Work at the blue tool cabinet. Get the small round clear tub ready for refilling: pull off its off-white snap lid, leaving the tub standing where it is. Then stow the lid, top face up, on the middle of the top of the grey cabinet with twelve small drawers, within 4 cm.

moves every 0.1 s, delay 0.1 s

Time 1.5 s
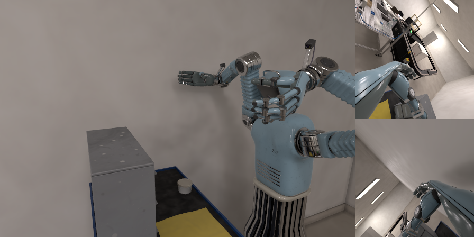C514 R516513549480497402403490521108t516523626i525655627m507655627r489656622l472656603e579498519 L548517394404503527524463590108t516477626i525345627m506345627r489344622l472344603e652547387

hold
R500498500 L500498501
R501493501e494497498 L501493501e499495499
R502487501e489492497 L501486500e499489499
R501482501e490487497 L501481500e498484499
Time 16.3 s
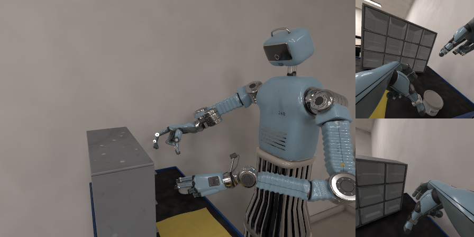C514 R484589482473587459409491541092t516535627i526644627m507644627r491563572l479561563e533573558 L510621461474559577596505528092t516466627i526357627m506357627r491437572l479439562e629597411

Re530542481
Re533540478
Re530532477
R501501501
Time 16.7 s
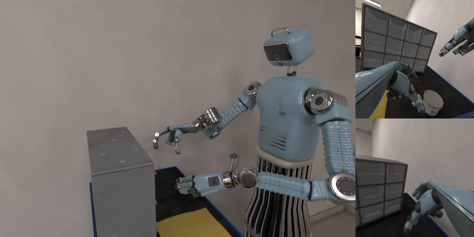C514 R484589482473587459409491540092t516535627i526644627m507644627r491563572l479561563e545591550 L510621461474559577596505528092t516466627i526357627m506357627r491437572l479439562e629597411

hold
hold
hold
R501500501
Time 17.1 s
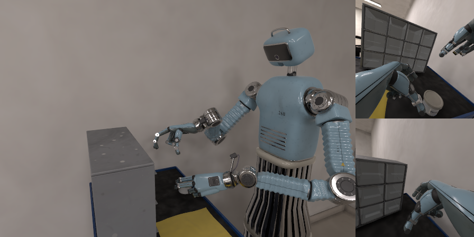C514 R484590483472587459409490541092t516535627i526644627m507644627r491563572l479561563e549595547 L510621461474559577596505529092t516466627i526357627m506357627r491437572l479439562e629597411

R506506510500498500500
R512514520500494500500
R514518525500490499500
R513518524500486498500
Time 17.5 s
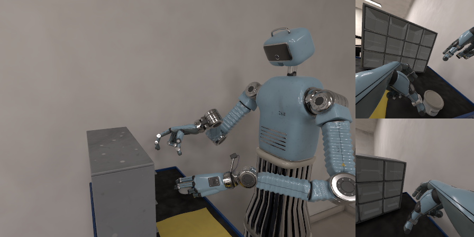C514 R487593486474587458407490537092t516535627i526644627m507644627r491563572l479561563e553597554 L510621461474559577596505529092t516466627i526357627m506357627r491437572l479439562e629597411

R511517520500483498500
R510515517500483498500
R509514515500483498500
R508515514500483498500
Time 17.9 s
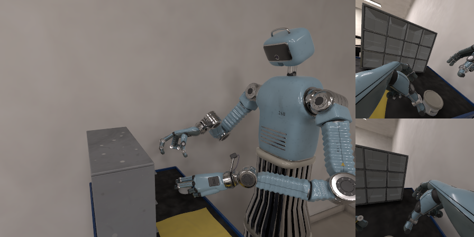C514 R493600495487588454401492514092t516535627i526644627m507644627r491563572l479561563e562598575 L510621461474559577596505528092t516466627i526357627m506357627r491437572l479439562e629597411

R509517513500484499500
R509519512500486499500
R509521510500491499500
R508520508
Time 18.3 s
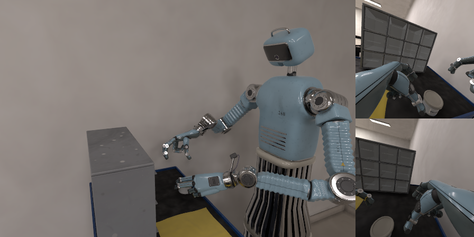C514 R497608501500588453401495490092t516535627i526644627m507644627r491563572l479561563e569592591 L510621461474559577596505528092t516466627i526357627m506357627r491437572l479439562e629597411

R505513504500499500500
hold
hold
hold
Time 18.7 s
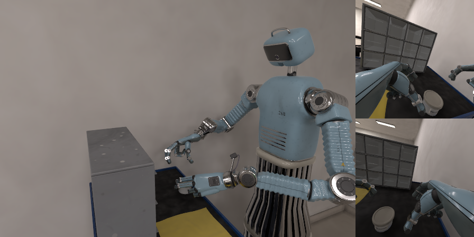C514 R499614503502588453401495486092t516535627i526644627m507644627r491563572l479561563e573592595 L510621461474559577596505529092t516466627i526357627m506357627r491437572l479439562e629597411

R501503494500500499500t500502500i500499500m500499500r500500499 L499507509e500509512
R502506487500500498500t500507501i500495501m500495500r500500497l501500498 L497516518e500518526
R503508483501500496500t500502500i500498500m500498500r500500499l501500500 L495521525e499522535
R503509482501500495500t500508501i500493501m500493500r500500498l501500498 L495521527e498521538
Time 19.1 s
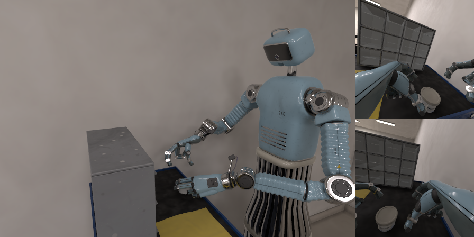C514 R500615499504588453401497486085t517539627i526641628m507641627r491563570l479561562e573593592 L509625466474559577596505528092t516466627i526357627m506357627r491437572l479439562e629601417

R503509482501500496500t500499500i500499500m500499500r500500501l500500501 L495518525e498518536
R503507485500500497500 L495515521e497512529
R503505489i500502499 L496511515e497508521
R502503492 L497507511500500501500e498505516
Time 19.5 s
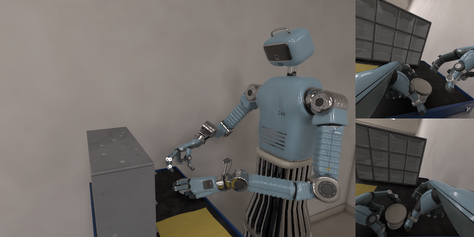C514 R501619492509588454401503486083t516540627i526639628m507639627r491563571l479560562e569597585 L506633477474559577596505528092t516466627i526357627m506357627r491437572l479439562e627608431

Rt500499500l501500500 L499504506
R501500499
hold
Lt500495501i500506500m500506500
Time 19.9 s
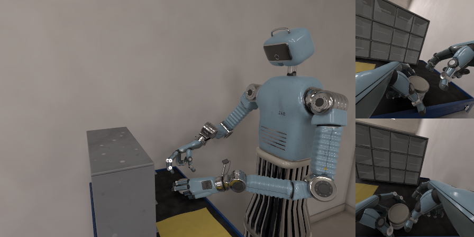C514 R502620491509588454401503486084t516538627i526639627m507639627r491563571l479561563e569598583 L506634479474558577596506528092t516466627i526357627m506357627r491437572l479439562e627609435

Lt500489501i500512500m500512500
Lt500493500i500505500m500504500
Lt500495500i500503500m500503500r500500499l501500499
Lt500490501i499508501m500508500r500500496l501500497
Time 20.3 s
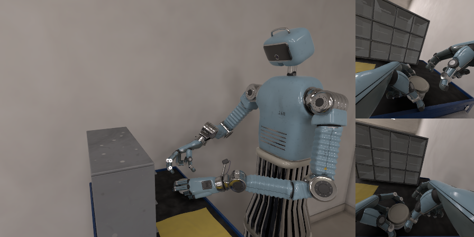C514 R502620491509588454401503486084t516538627i526639627m507639627r491563571l479561563e569598584 L506634479474558577596506528075t516457628i526365627m506365627r491437572l479439562e627609435

Lt500484501i499513501m500513500l501500496
Lt500484501i499512501m500511500r500500496l501500497
L500501500t500488500i500509500m500507499r500500496l501500497
Lt501484499i499515499m500513498r499500496l500500497
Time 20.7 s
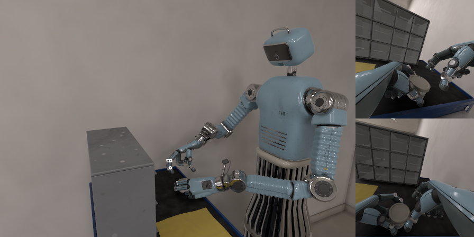C514 R502620491509588454401503486084t516538627i526639627m507639627r491563571l479561563e569598584 L506634479474558577596506528057t516446629i525371628m506373627r491438567l480439558e627609435

L500501500r499500496l500500497
L500502500t501485498r499500496l500500497
L501502500i499515499r500500496l500500497
L501502500l500499497
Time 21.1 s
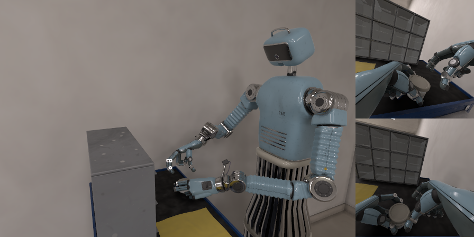C514 R502620491509588454401503486084t516538627i526639627m507639627r491563571l479561563e569598584 L506635479474558577596506528055t516445629i525372628m507374627r491438562l479438554e627609435

Lr500499497l500499497
hold
hold
Lr499498499
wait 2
R501507492499500500500
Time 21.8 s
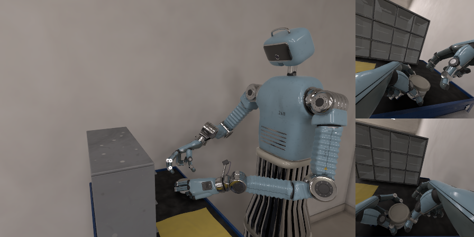C514 R502620491509588454401503486084t516538627i526639627m507639627r491563571l479561563e569598584 L506635478474558577596506528056t516445628i525372628m507374627r490437558l478437551e627609435

R502514485497500501500
R502517483496501501500e509511489
R503518485496501501500e509510490
R502515490497500501500
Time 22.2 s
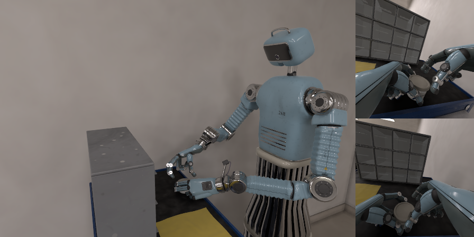C514 R503625486508587451401502486085t516538627i526639627m507639627r491563571l479561563e571601580 L506635478474558577596506528056t516445628i525372628m507374627r490436558l478437551e627609435

R501511494
R500506497
hold
L500501501
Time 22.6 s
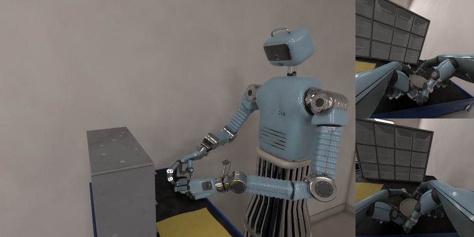C514 R503629482508585448401501486085t516538627i526639627m507639627r491563571l479561563e574603577 L506635478474558577596506528056t516445628i525372628m507374627r490436558l478437551e627610435

Rt500499500i500495500m500495500
hold
Ri500495500m500495500
Ri500495500m500495500
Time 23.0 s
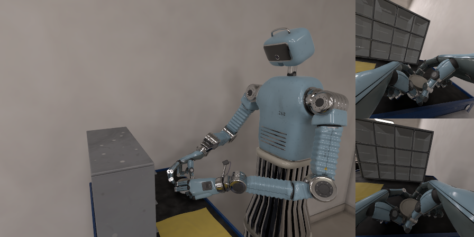C514 R503629482508585448401501486081t516537627i526635627m507635627r491563571l479561563e574603577 L506635478474558577596506528056t516445628i525372628m507374627r490436558l478437551e627610435

Rt500499500i500495500m500495500
Ri500494500m500495500
Rm500495500
Ri500494501m500495500
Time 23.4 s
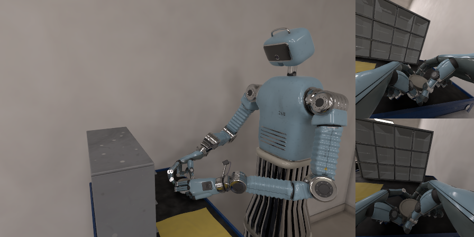C514 R503629482508585448401501486078t516536627i525632627m507629627r491563571l479561563e574603577 L506635478473558577596506528056t516445628i525372628m507374627r490436558l478437551e627610435

Rt500497499m500495500
Ri500494500m500495500
Ri500495500m500495500
Ri500500501m500495500
Rt500504501i500497501m500498500
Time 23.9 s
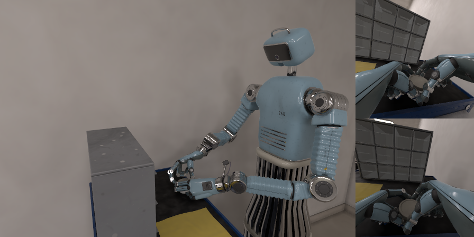C514 R502629482507585448401500487076t516534626i525631627m507622627r491563571l479561563e574603577 L506635478473558577596506529056t516445628i525372628m507374627r490436558l478437551e627610435

Rt500511502i500492501m500495499r499500497l501500497
Rt500517502i499487500m500490498r500499496
Rt500516502i499486500m500489498r500500496l501500496
Rt500516501i499485499m500486497r500500496l501500496
Rt500517501i500488499m500484497r499500496
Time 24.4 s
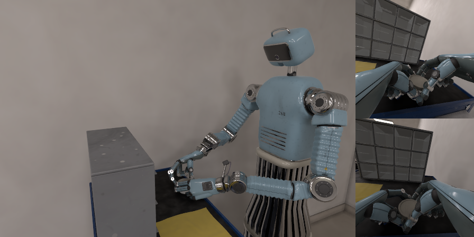C514 R503629483507585448401500487066t516541628i525626627m507621627r491562568l480561559e574603577 L506635478473558577596506529056t516445628i525371628m507374627r490436558l478437551e627610435

Rr499500496l501500497
Rt501516501i500488500r499500496l500500497
Rr500500496l500500497
R502501498l500500497
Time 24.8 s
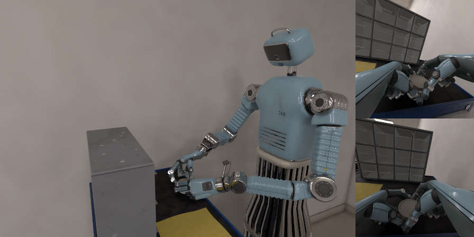C514 R503629483507585448401500487064t516542628i525625627m507620627r491562563l479561555e574603577 L506635478473558577596506529056t516445628i525371628m507374627r490436558l478437551e627610435

hold
Rt501512501i499491500m499488498r500501499l500501499
Rt500504500i500497500m500496499r500501500l500500501
Rt500499500i500501500m500501500r500500501
Rt500497500i500503500m500503500
Rt500496500i500504500m500503500
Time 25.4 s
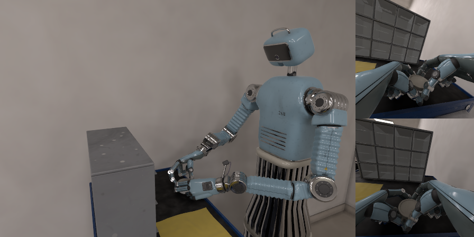C514 R503629483507585448401500487068t515540628i525627627m507623628r491562561l478561553e574603577 L506635478473558577596506529056t516445628i525371628m507374627r490436558l478437551e627610435

hold
hold
Ri500505501m500510500r499502511l502500509
Rt501497500i500503501m500509500
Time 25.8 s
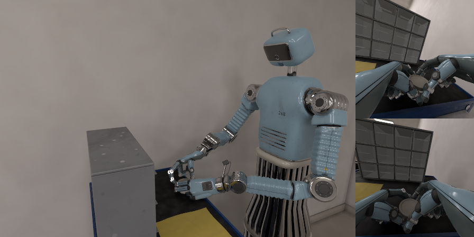C514 R503630482507585448401500487075t515537628i525632627m507626627r491561561l478561554e574603577 L506635478473558577596506529056t516445628i525371628m507374627r490436558l478437551e627610435

Rt501500500i500500501m500505500r500501506l501500505
Rt501505501i500494501m500496500r500500497l501500498
Rt500513502i500490501m500491500
Rt500502500i500501500m500503500r500500502l501500502
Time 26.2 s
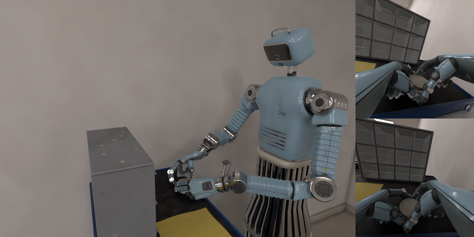C514 R503630482507585448401500487077t516539628i525633628m507630628r491563568l480561560e574603577 L506635478473558577596506529056t516445628i525372628m507374627r490436558l478437551e627610435

Rt500496499i500499500m500501500r500500503l500500502
Rr500500501l500500501
Rt500498499i500497500r500500497l500500498
R500499500m500499500l501500497
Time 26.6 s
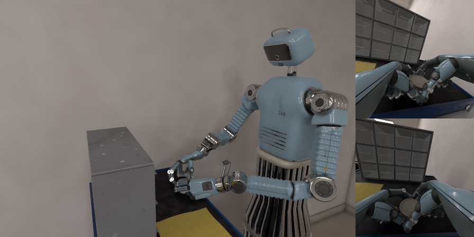C514 R503630482507585448401501487078t516537628i525633628m507630628r491563570l479561561e574603577 L506635478473558577596506529056t516445628i525371628m507374627r490436558l478437551e627610435

Rr499501497
Rt500502500i500496500m500498499
Rt500503501m500497500
Ri500496500
Ri501495500m500498500
hold
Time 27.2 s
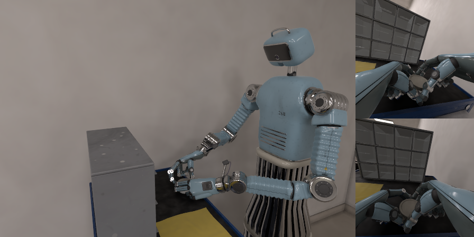C514 R503629482507585449401500487074t516539628i525632627m507626627r490563567l479561559e574603577 L506635478473558577596506529056t516445628i525371628m507374627r490436558l478437551e627610435

Rt500502500
Rr500500501
Rm500499500
Ri500495500
Rt500502500m500499500
Rm500499500
Rt500503500
Ri500495501m500498500
hold
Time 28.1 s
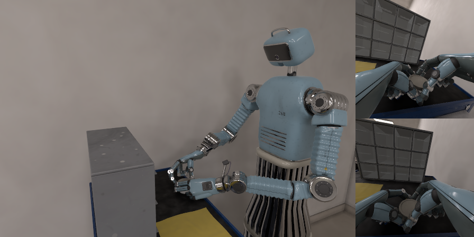C514 R503629482507585448401500487071t517540627i526631627m507625627r490563567l479561559e574603577 L506635478473558577596506529056t516445628i525371628m507374627r490436558l478437551e627610435

Ri500495501m500498500
Rt500503501
hold
hold
Ri500495500
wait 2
R500500499500500500500m500498500
R500499499499500503500t499504500m500497500r500500499 Lt500485499i501516499m499513499r500499499
R501497499499500507500
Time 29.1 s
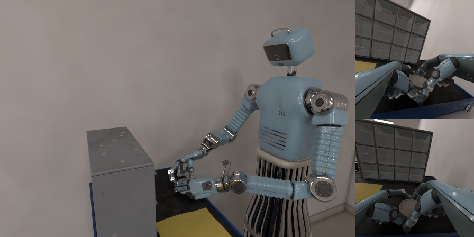C514 R503629482507585448401500487069t517541628i525628627m507625627r490563567l479561559e574603577 L506635478473558577596506529056t517445628i525371628m507374627r490436558l478437551e627610435

R502495499499499509500t500505500i500496500r500500498l501500499
R502495499499499509500t500506501i500496501m500495500
R502496500499500508500t501507501i500495500m500494499l500501499
R502496500498500507500m500493499r500501499l500501499
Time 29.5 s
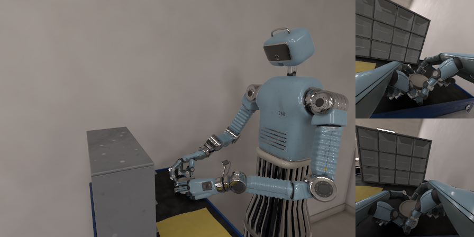C514 R503627482497585447402489486067t516542628i526626627m507625628r491563566l480561558e579605577 L506635478474558577596506528055t516444629i527372628m506374628r490436557l478437551e627610435

R501497499499500505500t501507501r499501498
Rt500508500i499497500m500492499l501500499
Rt500508500i499497500m500491498l501500499
Rt500509500i500496500m500490498r500500499l501500499
